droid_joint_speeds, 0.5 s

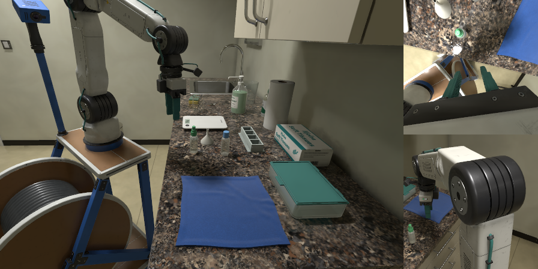R joints 83 1 113 0 66 -65, 294 -481 179, 0 1 -100, -31 -95 -1, 44. Camera -141 -991 415, 68 59 -43, 67 -75 2

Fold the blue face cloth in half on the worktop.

[0.18, 0.45, -0.23, 0.01, -0.22, 0.39, 0.71]
